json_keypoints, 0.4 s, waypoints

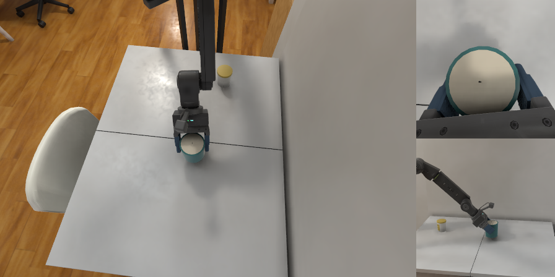R 527 -439 816, 57 -41 -71, -58 -81 0, 70. Camera 717 -538 1357, -31 25 -92, 62 78 1
{"arm": {"points": [458.2, -389.9, 901.3, 553.2, -402.5, 816.1, 500.4, -475.9, 816.1]}}

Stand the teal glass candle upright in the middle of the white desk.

{"arm": {"points": [436.9, -382.5, 913.3, 528.8, -399.9, 828.1, 481.2, -464.8, 828.1]}}
